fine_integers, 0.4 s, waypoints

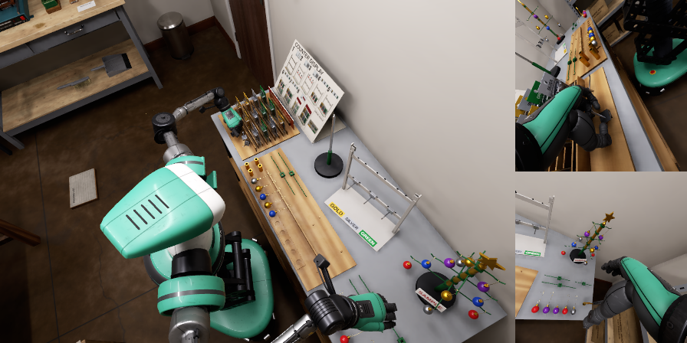R 506 -309 433, 0 0 -100, 100 0 0, 96, tips 15 -12 123, 21 106 124, 4 106 125, -13 107 122, -28 104 102. L 186 624 20, 1 -1 -100, -45 89 -1, 17, tips 17 -24 107, 17 -70 108, 6 -44 75, -10 -40 66, -21 -39 60. Base. Camera 354 -392 1301, -5 51 -86, 98 -12 -13
50597,-30913,43341,22201,22212,16,9600,1495,-1204,12306,2111,10564,12424,395,10633,12532,-1254,10668,12163,-2815,10436,10223,18621,62376,1976,-7282,30432,-140,1735,1666,-2439,10677,1686,-6967,10787,649,-4380,7471,-1006,-4045,6598,-2148,-3918,5972,0,0,0

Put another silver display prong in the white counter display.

50600,-30931,43246,22213,22218,4,9600,1492,-1200,12307,2112,10562,12425,393,10631,12533,-1256,10666,12164,-2816,10434,10224,18621,62376,976,-7260,30341,-61,1745,1628,-2403,10630,1723,-6975,10704,651,-4383,7398,-1009,-4067,6651,-2128,-3907,5997,7,0,-7
